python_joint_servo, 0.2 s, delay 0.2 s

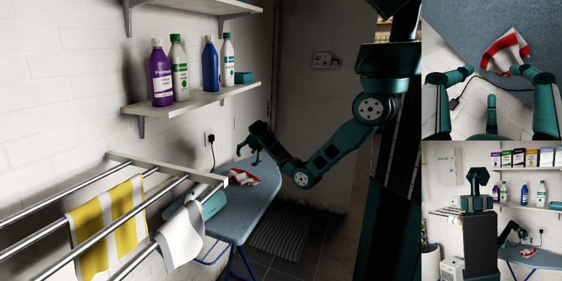R joints 60 28 101 -46 -88 -108, 264 -514 1023, 13 -48 -87, 76 61 -22, 76, tips 0 -46 152, 40 23 152, -40 23 152. Torso joints 722. Camera 736 624 1533, -23 -92 -33, -97 25 -4
arm.servo_j([1.046, 0.484, 1.763, -0.805, -1.539, -1.877])
arm.gripper.move(0.076)
arm.move_thumb(0.000, -0.046, 0.152)
arm.move_index(0.040, 0.023, 0.152)
arm.move_middle(-0.040, 0.023, 0.152)
torso.move(0.722)

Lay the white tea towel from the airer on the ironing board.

finish()
